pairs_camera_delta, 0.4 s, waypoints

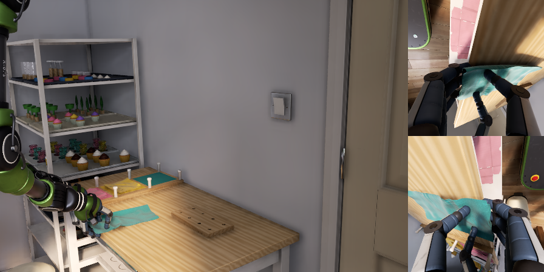R -352 318 1383, 22 75 62, -81 50 -32, 20, tips 0 -19 145, 12 18 146, -12 18 146. L -394 308 1439, 51 82 25, 61 -55 57, 24, tips 0 23 146, 12 -18 146, -12 -18 146. Base. Camera 1383, -3 -98 -21

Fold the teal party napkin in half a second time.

R: position x=-2 y=+2 z=-2 rotation rx=+2.2 ry=+1.8 rz=-2.8 grip=+3 thumb thumb_x=+0 thumb_y=-2 thumb_z=+1 index index_x=+0 index_y=+1 index_z=+0 middle middle_x=+0 middle_y=+0 middle_z=+0 | L: position x=-4 y=+1 z=-1 rotation rx=+2.4 ry=-0.2 rz=-2.8 grip=-24 thumb thumb_x=+0 thumb_y=-19 thumb_z=-6 index index_x=+0 index_y=+13 index_z=-4 middle middle_x=+0 middle_y=+13 middle_z=-4 | base forward=+0 left=+0 turn_left=+0.0
